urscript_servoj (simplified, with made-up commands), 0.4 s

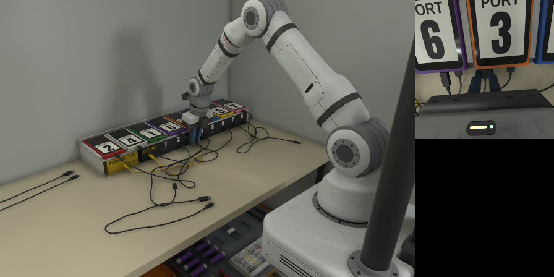R joints 3 47 91 2 32 -6, 692 -28 30, 17 1 -98, 3 -100 0, 15. Torso joints 544. Base. Camera -250 708 600, 69 -58 -43, -65 -76 0
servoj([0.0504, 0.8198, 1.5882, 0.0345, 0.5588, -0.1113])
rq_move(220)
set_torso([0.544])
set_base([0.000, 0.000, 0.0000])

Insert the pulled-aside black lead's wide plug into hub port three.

servoj([0.0494, 0.8279, 1.5729, 0.0337, 0.5654, -0.1097])
rq_move(254)
